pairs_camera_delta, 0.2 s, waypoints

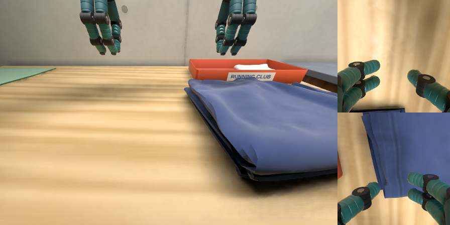R 124 -148 279, -1 87 50, 0 50 -87, 34, tips 0 -26 145, 12 25 147, -12 25 147. L -125 -147 277, 0 87 50, 0 -50 87, 34, tips 0 26 145, 12 -25 147, -12 -25 147. Base. Head 0 32. Camera 155, 0 -85 -53

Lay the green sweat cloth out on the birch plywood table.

R: position x=+0 y=+0 z=+0 grip=+1 thumb thumb_x=+0 thumb_y=+0 thumb_z=+0 index index_x=+0 index_y=+0 index_z=+0 middle middle_x=+0 middle_y=+0 middle_z=+0 | L: position x=+0 y=+0 z=+0 grip=+1 thumb thumb_x=+0 thumb_y=+0 thumb_z=+0 index index_x=+0 index_y=+0 index_z=+0 middle middle_x=+0 middle_y=+0 middle_z=+0 | base forward=-3 left=+16 turn_left=+0.0
